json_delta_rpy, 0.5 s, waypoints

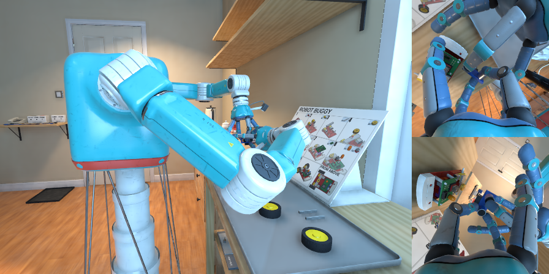R 447 -46 957, -12 96 -24, 25 26 93, 16, tips 0 -14 123, 77 0 121, 0 15 123, -76 0 121. L 421 -38 963, 3 -25 -97, 9 -96 25, 11, tips 0 12 123, 77 0 121, 0 -13 123, -77 0 122. Base. Camera 63 -761 1111, 27 95 -17, 96 -27 -1

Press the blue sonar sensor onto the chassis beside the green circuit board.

{"right": {"grip": 0.22, "thumb": {"thumb_x": 0.0, "thumb_y": -5.4, "thumb_z": 0.1}, "index": {"index_x": 17.4, "index_y": 0.0, "index_z": -12.1}, "middle": {"middle_x": 0.0, "middle_y": 6.0, "middle_z": 0.2}, "ring": {"ring_x": -16.6, "ring_y": 0.0, "ring_z": -9.5}}, "left": {"position": {"x": 0.1, "y": 0.2, "z": 0.0}, "grip": 0.00, "thumb": {"thumb_x": 0.0, "thumb_y": -13.0, "thumb_z": -7.3}, "index": {"index_x": -1.0, "index_y": 0.0, "index_z": 0.6}, "middle": {"middle_x": 0.0, "middle_y": 18.1, "middle_z": -11.2}, "ring": {"ring_x": 0.5, "ring_y": 0.0, "ring_z": 0.2}}}
